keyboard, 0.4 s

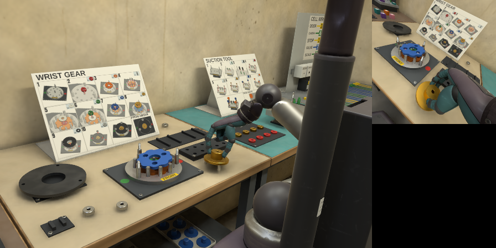R 123 428 933, -16 97 -20, -85 -3 53, 31, tips 14 23 124, 24 70 126, 6 70 125, -10 43 56, -22 42 51. Base. Camera 1338, 2 34 94, 100 -5 0

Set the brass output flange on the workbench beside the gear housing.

> a1 f7 s1 i2 l1 x15
